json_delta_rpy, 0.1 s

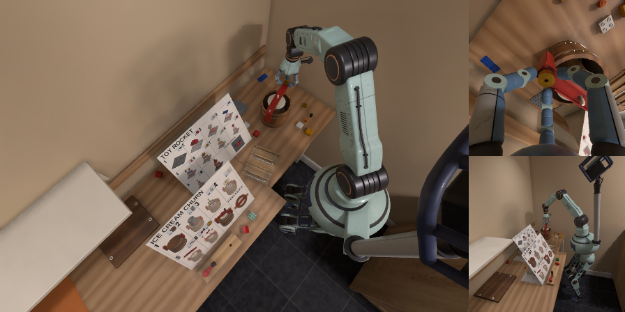R 275 -482 972, 0 0 -100, 12 99 0, 34, tips 0 -25 147, 22 12 146, -22 13 146. Base. Camera 306 299 1861, 13 -35 -93, -97 -24 -4

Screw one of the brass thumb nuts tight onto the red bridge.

{"arm": {"position": {"x": -0.5, "y": 0.0, "z": -3.0}, "rotation": {"roll": -0.2, "pitch": 0.2, "yaw": 4.2}, "grip": 0.22, "thumb": {"thumb_x": 0.0, "thumb_y": 2.7, "thumb_z": 0.0}, "index": {"index_x": -1.6, "index_y": -0.9, "index_z": 0.1}, "middle": {"middle_x": 2.0, "middle_y": -1.1, "middle_z": 0.0}}}
